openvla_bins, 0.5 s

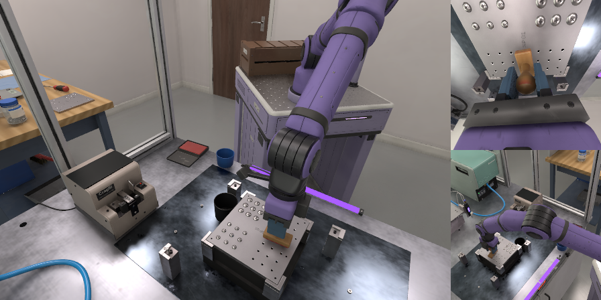R 118 162 539, -1 83 56, 46 -49 74, 30. Camera 573, 1 -83 -56

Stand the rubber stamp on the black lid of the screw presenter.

128 128 129 128 128 128 190
